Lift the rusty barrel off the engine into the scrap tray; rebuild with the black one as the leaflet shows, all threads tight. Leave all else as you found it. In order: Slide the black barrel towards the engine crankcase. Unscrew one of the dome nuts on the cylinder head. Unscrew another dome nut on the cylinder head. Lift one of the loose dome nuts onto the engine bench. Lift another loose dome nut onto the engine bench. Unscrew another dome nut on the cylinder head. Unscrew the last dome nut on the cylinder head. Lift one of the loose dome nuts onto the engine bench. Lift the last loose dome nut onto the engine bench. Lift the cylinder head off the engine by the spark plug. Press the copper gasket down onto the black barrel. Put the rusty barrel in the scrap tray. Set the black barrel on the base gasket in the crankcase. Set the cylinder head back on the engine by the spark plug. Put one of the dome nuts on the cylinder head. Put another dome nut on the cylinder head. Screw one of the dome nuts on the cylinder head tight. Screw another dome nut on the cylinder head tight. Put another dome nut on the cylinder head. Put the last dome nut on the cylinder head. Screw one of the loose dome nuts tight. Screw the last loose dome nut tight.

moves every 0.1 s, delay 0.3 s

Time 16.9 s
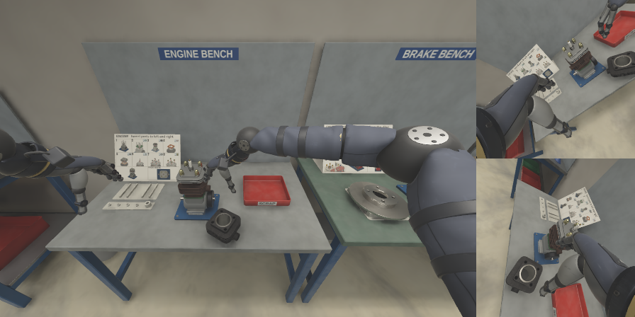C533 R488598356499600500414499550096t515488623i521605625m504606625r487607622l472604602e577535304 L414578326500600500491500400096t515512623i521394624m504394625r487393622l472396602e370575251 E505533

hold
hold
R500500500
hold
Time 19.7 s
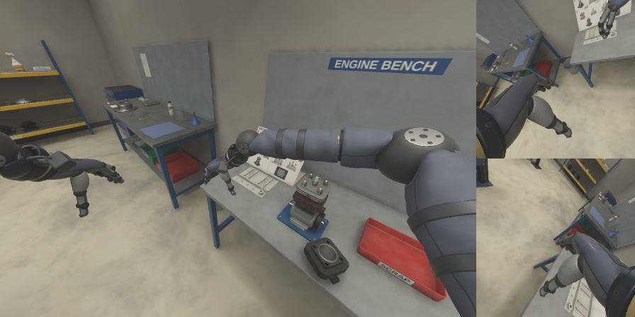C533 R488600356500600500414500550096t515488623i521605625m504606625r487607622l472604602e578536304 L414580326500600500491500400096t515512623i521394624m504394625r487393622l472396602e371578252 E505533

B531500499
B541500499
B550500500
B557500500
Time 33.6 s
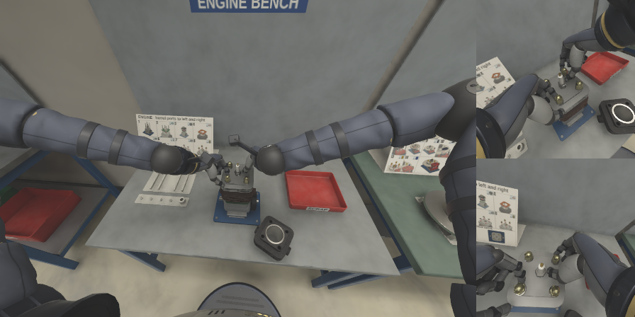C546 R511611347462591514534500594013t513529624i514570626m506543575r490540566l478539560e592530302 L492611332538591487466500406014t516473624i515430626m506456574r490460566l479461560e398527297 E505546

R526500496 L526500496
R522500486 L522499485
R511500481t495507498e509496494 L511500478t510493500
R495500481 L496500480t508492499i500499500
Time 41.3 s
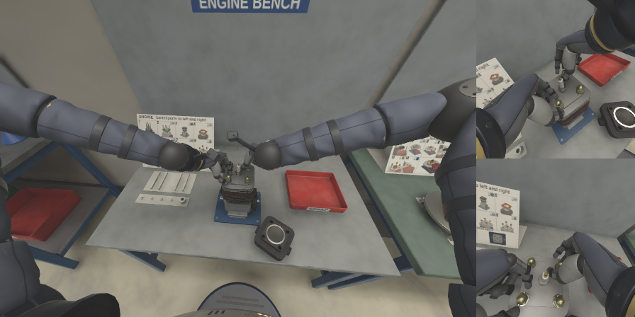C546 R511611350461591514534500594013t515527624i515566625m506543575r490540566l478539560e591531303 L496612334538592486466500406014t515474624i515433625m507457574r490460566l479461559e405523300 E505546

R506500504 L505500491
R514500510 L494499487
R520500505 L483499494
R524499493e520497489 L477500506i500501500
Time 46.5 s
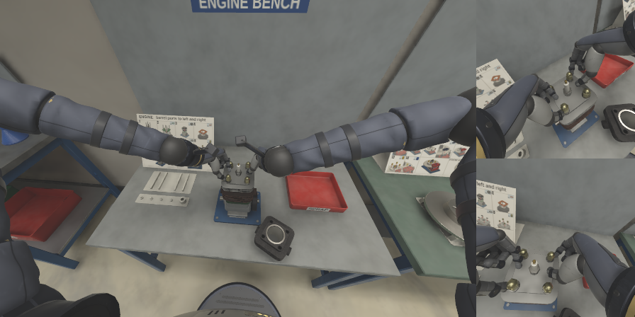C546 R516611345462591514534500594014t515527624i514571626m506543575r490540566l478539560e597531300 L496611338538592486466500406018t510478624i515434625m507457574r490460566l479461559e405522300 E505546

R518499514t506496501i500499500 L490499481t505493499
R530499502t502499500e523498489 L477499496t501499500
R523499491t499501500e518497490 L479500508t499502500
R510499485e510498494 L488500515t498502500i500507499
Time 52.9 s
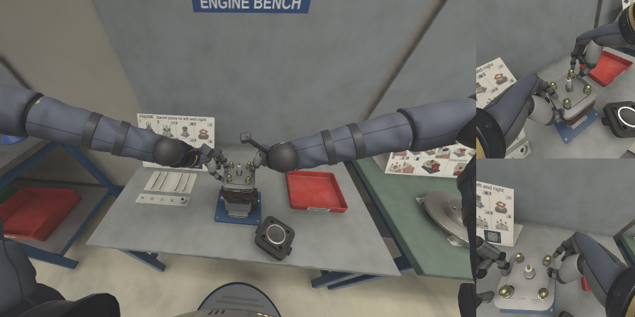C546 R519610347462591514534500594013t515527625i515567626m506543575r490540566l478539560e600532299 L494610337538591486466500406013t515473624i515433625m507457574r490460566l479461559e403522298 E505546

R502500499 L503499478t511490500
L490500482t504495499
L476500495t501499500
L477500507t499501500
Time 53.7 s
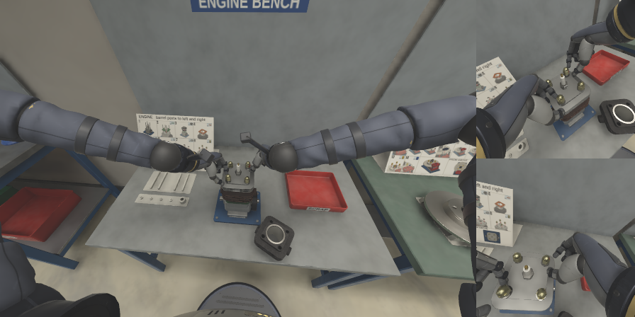C546 R519610347462591514534500594013t515527625i515567626m506543575r490540566l478539560e600531299 L492610333538591486466500406013t516473624i515432625m507457574r490460566l479461559e401523297 E505546

hold
hold
hold
R492500503 L508500497
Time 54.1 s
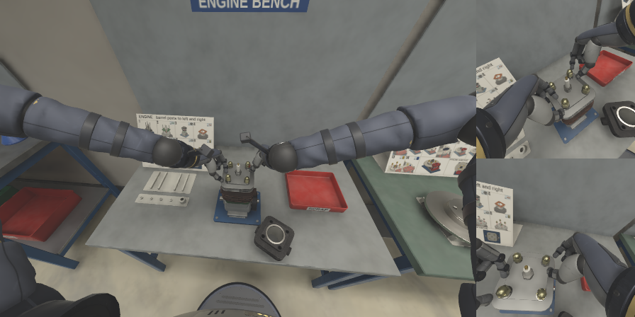C546 R519610347461591514534500594013t515527625i515567626m506543575r490540566l478539560e599531299 L492610335538591486466500406013t515473624i515433625m507457574r490460566l479461559e401522297 E505546

R486500505 L515500495
R490500503 L510500496
hold
hold
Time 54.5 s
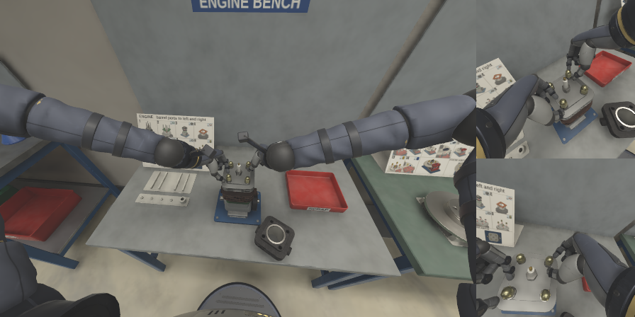C546 R517610348461591514534500594013t515527625i515567626m506543575r490540566l478539560e598531300 L495610335538591486466500406013t515473624i515433625m507457574r490460566l479461559e403522298 E505546

hold
R500500500 L501500500
hold
R500500500500503500500t500506500i500494500 L500501501500507500500t500495500i500504500
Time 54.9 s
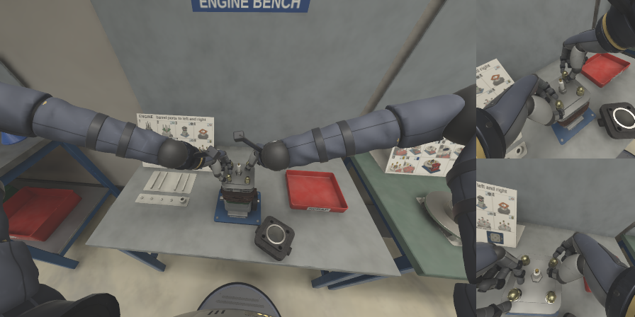C546 R515610348462591514534500594013t515527625i515567626m506543575r490540566l478539560e596531301 L496610334538591486466500406013t515473624i515433625m507457574r490460566l479461559e404523299 E505546

R500500500500508500500 L501501501500518500500
R500500499500509500500t500506500i500494500 L501499501500519500500i500505500
Rt500502499i500497499 L500498501500510500500t500501500i501505500
Rt501507498i501493498m500500498r500500499l501500499 L500499501i501505500
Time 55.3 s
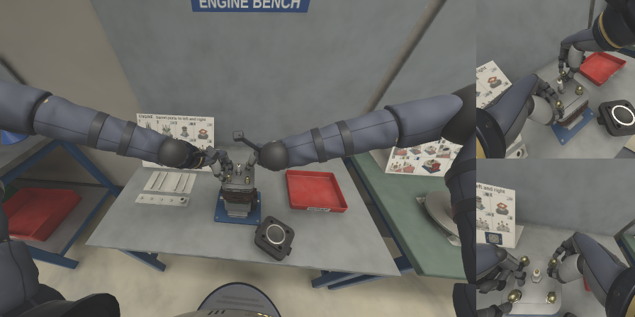C546 R515610348462591515537500593009t515529625i515564626m506543575r490540566l478539560e595531301 L496610334537591483459500409010t515471624i515435625m507457574r490460566l479461559e405522299 E505546

R500500500t501512496i502488496m500500497r500500497l501500497 Lt500496499i500502499
R500500500500495500500t501514495i502486495m500500497 L500500499500495500500t501490498i501506498m500500498r500500498l500499498
R500499501500487500500m500500497r500500497l501500497e511496494 L500500498500485500500t501485496i501510496m500500497r500500497l501500497e479523500
R500499502500477500500t501514496m500500497r500500497l501500498 L499500498500474500500t501485496i502511496l501500497
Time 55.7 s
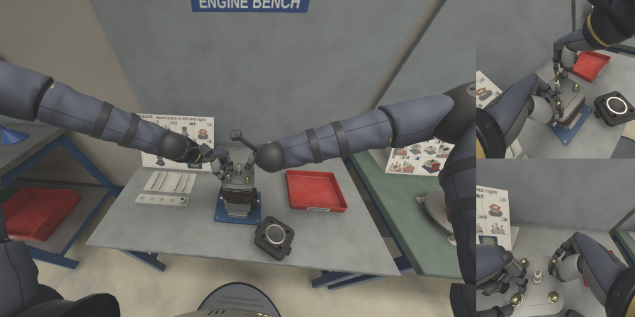C546 R515610348463591517543500590004t515532624i516560625m507544573r490540565l479539559e593532302 L496610334534591478447500415007t515471624i516440625m507457574r490460566l479461559e411514299 E505546

R501500502500469500500m500500497r500500497l500500498e521496488 L499500498500466500500i502512496m500500497r500500497l501500497e487532507
R501500502500465500500t502514496m500500497r500500497l500500498 L499500498501461500500m500500497r500500497
R500501502499464500500e503480491 L501500497501460500500m500500497l500500498
R500500502500470501500m500500497r500501497l500501498 L501499498501468500500i502511496m500500497r500500497l500500498e531500519
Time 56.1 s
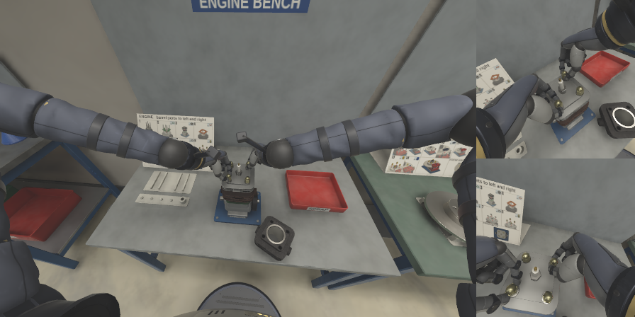C546 R515610349460592507518500598004t514533624i516560625m507544570r490540562l479539556e598531300 L496610334539591488473499404004t515468624i516441625m507456571r490460563l479461557e404523300 E505546

R500499502500482501500 L500499499500483500500t502486496m500500497l500500498
R499500501500491500500m500500497r500501498l500501498 L499500500500493500500
R498501499500493500500 Lm500500497r500499498l500499498
R500500501500494500500m500501497r499501498l500501498
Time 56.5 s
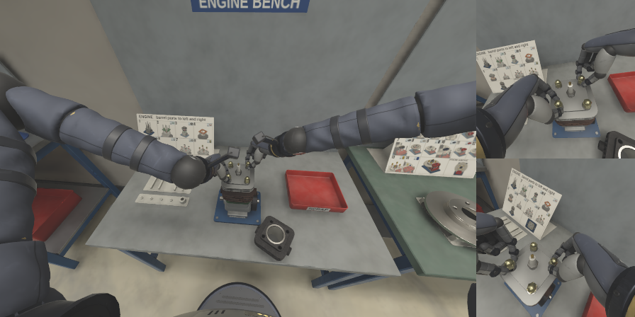C546 R515610348461591488471500596004t515533624i516560625m507544567r490540559l479540554e599524296 L496610333539591510523500403004t514469624i516442625m507456567r491460560l479461554e411529307 E505546

R499499504502495500500e498501502
R499499503501495500500e533531502 Lm500499498r499499499l500499499
R501500500499493500500i502489496r500502499
R501500500499492500500
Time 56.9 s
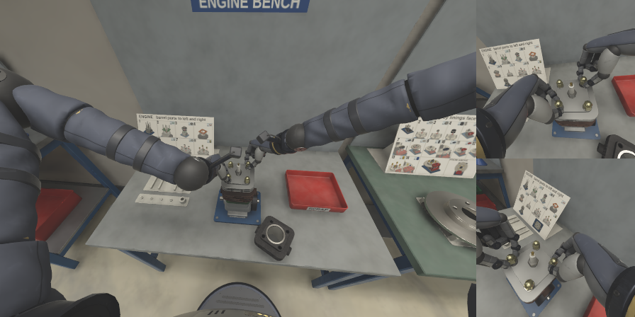C546 R515610349463592485461500592004t515533624i516559625m507544564r490541557l478541552e589514296 L496610334539591511527500404005t515469624i516442625m507456564r491459557l479460552e413529308 E505546

R500500500499494500500 Lr500498499l500499500
R500499500500497500500
hold
hold
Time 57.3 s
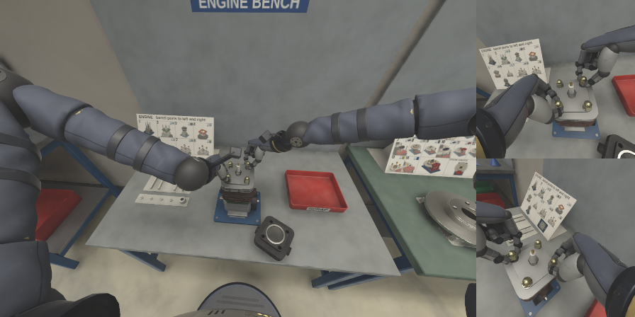C546 R515610349464591481452500588004t515533624i516559625m507545563r490543556l478542551e601528297 L496610333539591511527500404005t514469624i516442625m507455562r490459557l478459551e413529308 E505546

hold
R500501501500495500500
R500501502499491501500
R500501502499491501500 L501500501
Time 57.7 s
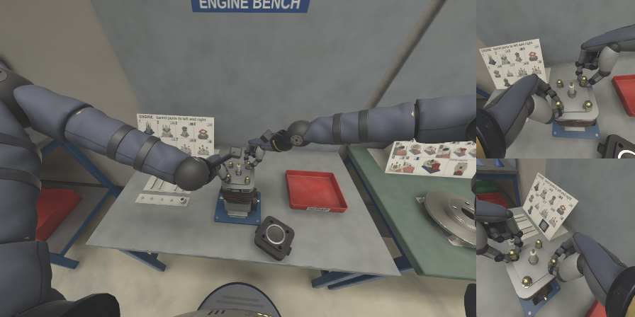C546 R515610349465591480451500587004t515533624i516559625m507545563r490543556l478542551e603531297 L496610334539591511527500404005t515469624i516442625m507455562r490457556l478458551e413529308 E505546

R500499501500493500500 L501499501
R500498501500496500500 Lt503485495i501510496
R500498501 L500497501
R500495500 L500495501
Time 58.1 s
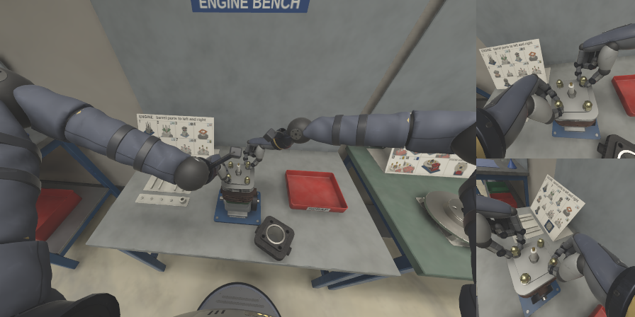C546 R515610349467591476441500581004t515533624i516559625m507545563r490543556l478542551e606539297 L496610334539591511527500404005t515469624i516442625m507455562r490457556l478458551e413529308 E505546

R500492500 L500492500
R500488499 L500488499t501487496i502512496
R500485499 L500485499
R500489499 L500490499
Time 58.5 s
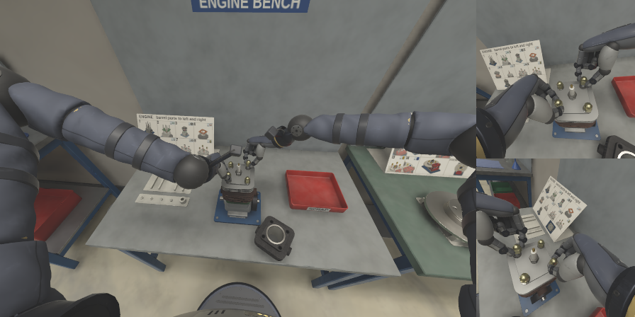C546 R515608349467591475439500579004t515533624i516559625m507545563r490543556l478542551e607541297 L496608334539591511527500404004t516467624i516440625m507455562r490457556l478458551e413528307 E505546

hold
L500500500
hold
R502501500500501500500 L498499500
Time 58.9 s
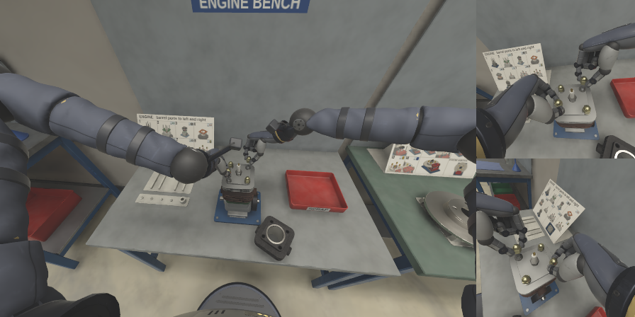C546 R515604349467591475439500579004t515533624i516559625m507545563r490543556l478542551e608539296 L496604334539591511527500404004t516467624i516440625m507455562r490457556l478458551e412524306 E505546

R514503496499508500500t503515495 L487493499500503500500t500488497i502513496
R527507493499514500500e513478484 L475486499500506500500
R532520490499517500500e514483484 L463483498500509500500
R531533488499516500500e516501487 L455484497500511500500e449494448
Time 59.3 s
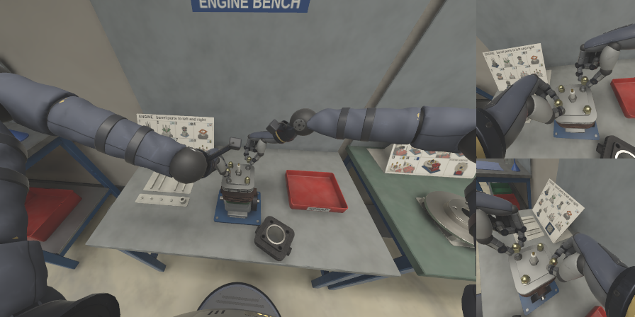C546 R516604349467591475441501581004t515533624i516559625m507545563r490543556l478542551e608539296 L495603333539591511526500403004t516467624i516440625m507455562r490457556l478458551e412524305 E505546

R524543487499512500500e518525492 L453485498499511500500e452498442
R518549489500508500500e518542493 L454485499499511500500e455511441
R516551490501507499500 L456486500500511501500e460522444
R515550490501507499500 L458487499500511501500
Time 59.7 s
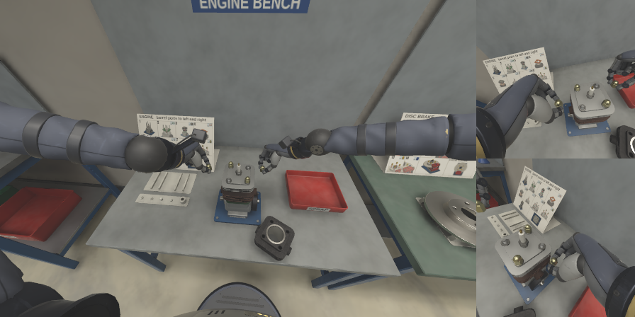C546 R530615345462591482462502592004t516533624i516560625m507545563r490543556l478542551e615534290 L478596333540591505512500401004t515468624i516441625m507455562r490457556l478458551e393522289 E505546

R514549490501506500500 L466489498500509500500t500487496
R515550490501506500500 L476492498500507500500
R515549490501507500500 L488496500
R515547491501507500500t501514496i502487496
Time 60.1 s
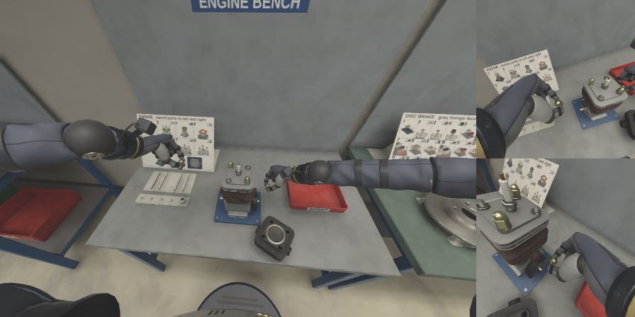C546 R536638340460591487472502596004t516533624i516560625m507545563r490543556l478542551e622554286 L459590332541591499497500400004t515468624i516441625m507455562r490457556l478458551e375531263 E505546

R511542494501504499500 L500500500
R506535496501502499500
R501529498e494521497 L499500500
R499525499e493517499
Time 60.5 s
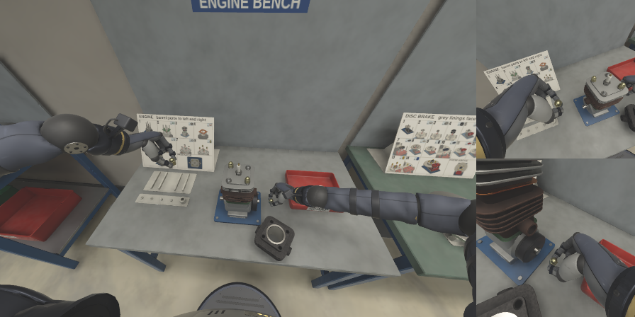C546 R542659336460591491481501598004t516534624i516560625m507545563r490543556l478542551e625574278 L454589332541591497492500400004t514467624i516441625m507455562r490457556l478458551e371539257 E505546

R500519500e494513499
R501513500e496509499
R500506499
hold
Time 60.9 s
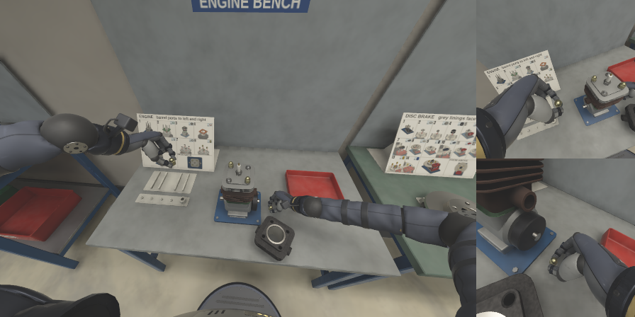C546 R543672335460591492482501598004t516534624i516560625m507545563r490543556l478542551e623584276 L454589332541591497492500400004t514467624i516441625m507455562r490457556l478458551e371539257 E505546

hold
hold
hold
L500500500
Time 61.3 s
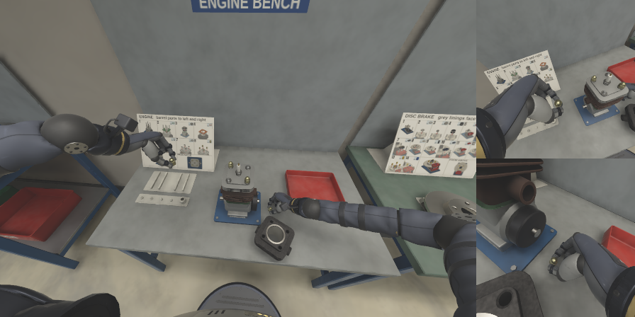C546 R543674336460591492482500598004t516534624i516561625m507545563r490543556l478542551e622586276 L454589332541591497492500400004t514467624i516441625m507455562r490457556l478458551e371539257 E505546

L499500500
L497500500
L496500500500499500500e500499497
L495501500500497500500e499497495
L494501500500497500500e499501495
L493501499500497500500e498505494
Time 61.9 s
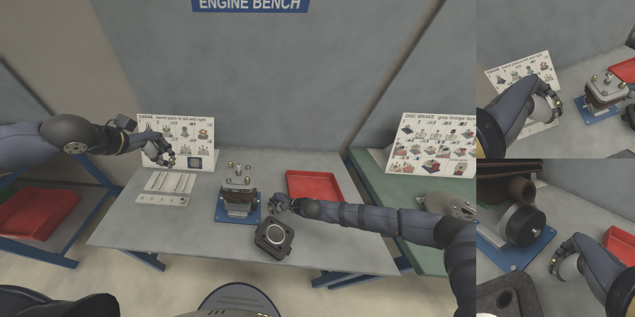C546 R543674336460591492482500598004t516534624i516561625m507545563r490543556l478542551e622586276 L454589332541591497492500400004t514467624i516441625m507455562r490457556l478458551e370540256 E505546

L492501499500497500500e499503494
R500502500 L492502499500496501500e498503494
L492502499500496501500e498502493
L492503499500496500500e498503492
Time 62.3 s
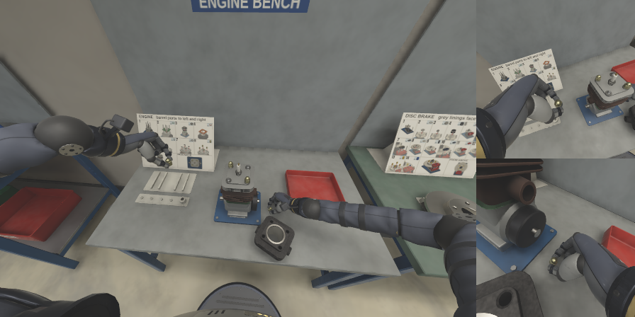C546 R543674336460591492482500598004t516534624i516561625m507545563r490543556l478542551e622586276 L451589332541591499496500400004t514467624i516441625m507455562r490457556l478458551e370540254 E505546

L492503500500495500500e498508494
Rt500512496i502486495 L492504499500495500500e498521496
L495504499499496500500e496531498
L498503499e498523501
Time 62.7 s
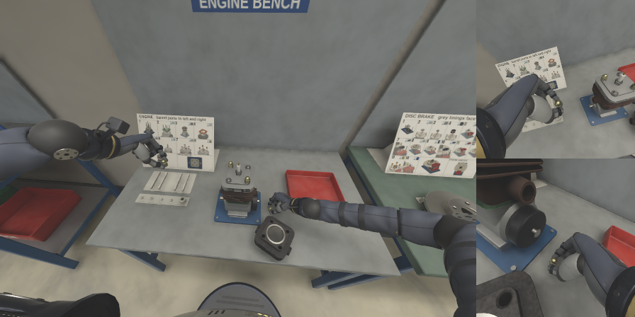C546 R543673336460591492482500598004t516534624i516561625m507545563r490543556l478542551e622586277 L447590332541591501502500400004t514467624i516441625m507455562r490457556l478458551e369542251 E505546

Re500501500 L499504499500498501500e500510499
L501503499e499503500
L502503499500498500500e500505500
Re500501499 L503504499e500507502
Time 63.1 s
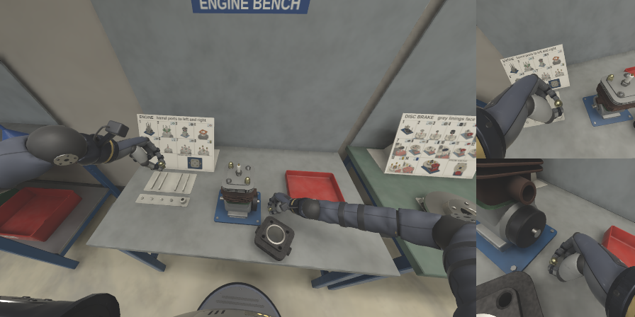C546 R543674336460591492482500598004t515533624i516560625m507545563r490543556l478542551e622586276 L445592331541591503508499400004t514467624i516441625m507455562r490457556l478458551e368552250 E505546

L504504500500499500500e500516505
Re501502499 L506504500e501507507
L509503500e500502508
L510503499e500501508
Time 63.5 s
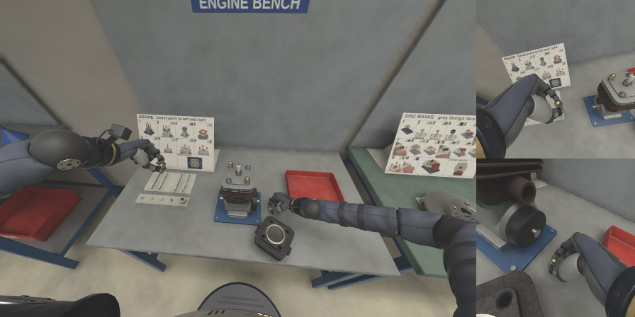C546 R543674336460591492482500598004t516534624i516560625m507545563r490543556l478542551e622587277 L446594331541591504511500401004t514467624i516441625m507455562r490457556l478458551e368555250 E505546

L511503499e501503510
L510503500500501500500e501502510
L510502500e501500510
L510501500500502500500t502486496i502512496e501500509
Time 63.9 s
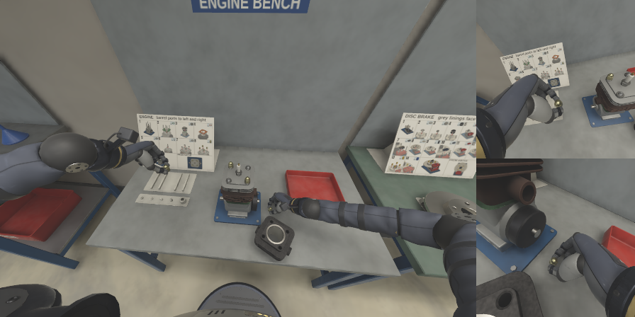C546 R543674336460591492482500598004t515534624i516560625m507545563r490543556l478542551e622586276 L449595330540591505511500401004t514467624i516441625m507455562r490457556l478458551e369558253 E505546

L509501500e502499509
L508501500500501500500e502499508
L507501500500502500500e501497507
L507501500e500496506
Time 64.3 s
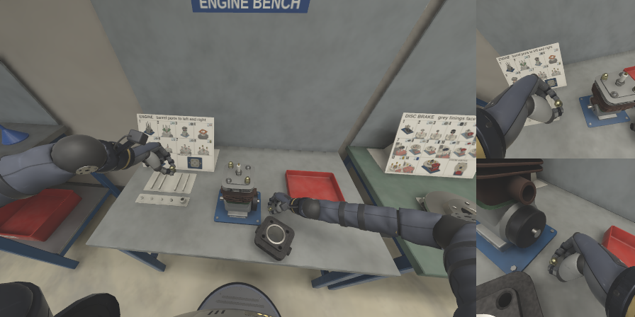C546 R543674336460591492482500598004t515533624i516560625m507545563r490543556l478542551e622586277 L453596330540591504510500400004t514467624i516441625m507455562r490457556l478458551e370558257 E505546

L506500500e500496505
L505500500500501500500e500497504
L504500500e500496504
L503500500500501500500e501496504
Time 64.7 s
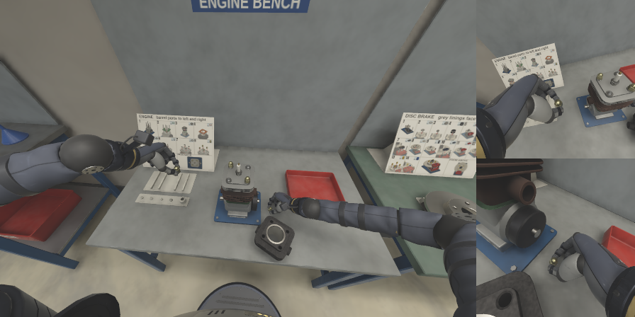C546 R543674336460591492482500598004t515534624i516560625m507545563r490543556l478542551e622586277 L457596330540591503507500400004t515467624i516440625m507455562r490457556l478458551e370557261 E505546

L503500500e500497503
Le500498502
hold
L501500500
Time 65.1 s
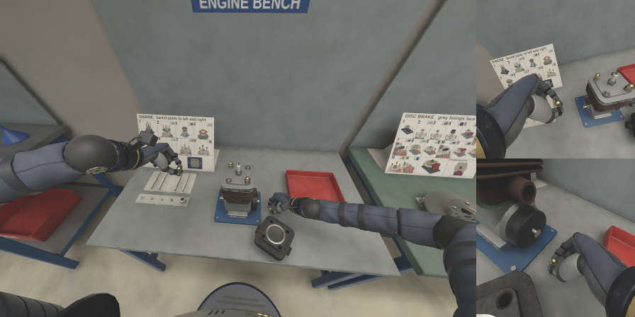C546 R543674336460591492482500598004t515533624i516560625m507545563r490543556l478542551e622586277 L458596330540591503506500400004t515467624i516440625m507455562r490457556l478458551e371555262 E505546

hold
hold
L500500501
hold
hold
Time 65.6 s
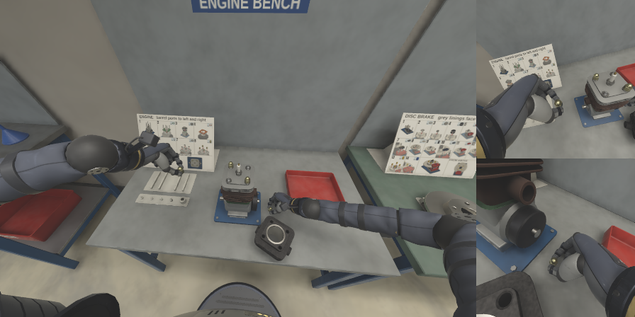C546 R543674336460591492482500598004t515534624i516560625m507545563r490543556l478542551e622586277 L459596330540591502506500400004t515467624i516440625m507455562r490457556l478458551e371555263 E505546

L503515499499499501500
L507531498499498502500
L509541498499497504500e508508520
L510547498498496504500e511509525
L512549497498495504500e512516527
L513548494498496505500e516522528
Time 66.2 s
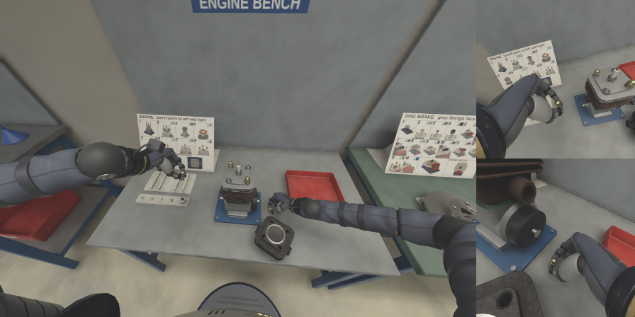C546 R543674336460591492482500598004t515534624i516560625m507545563r490543556l478542551e622586277 L460603330539592502507499400004t515467624i516440625m507455562r490457556l478458551e372556265 E505546

L515547490499496504500e516523526
L517545487499496502500
L520543483500498499500
L522540479502499497500
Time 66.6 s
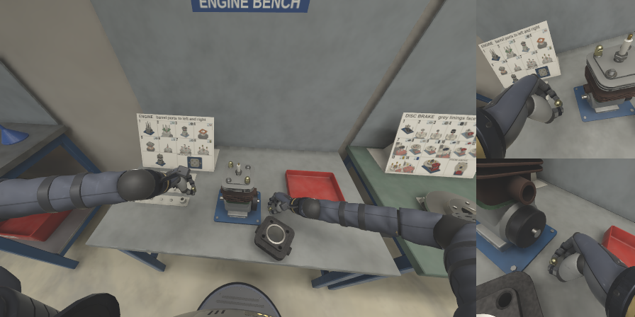C546 R543673336460591492482500598004t515534624i516560625m507545563r490543556l478542551e622586276 L465624328532595501513497401004t515467624i516440625m507455562r490457556l478458551e377563277 E505546

L524537476503499496500
L525535474503499496500
L524534474502500496500e520534504
L522532476502500496500e519531501
